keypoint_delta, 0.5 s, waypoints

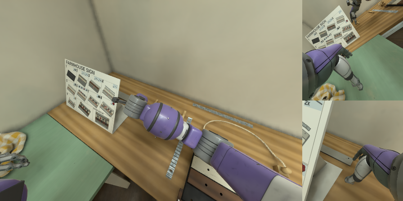R -88 444 372, -31 93 21, 39 -8 92, 44, tips 15 7 124, 15 88 125, 6 44 75, -10 40 66. L -458 392 28, 0 100 0, -50 0 -86, 96, tips 15 12 123, 21 -106 124, 4 -106 125, -13 -107 122. Base. Head 0 47. Camera 500, 0 73 69, 100 0 0

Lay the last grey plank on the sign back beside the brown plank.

R546536570418441535437451535t500500500i500499500m500500500r500500500 B500500500 E500500
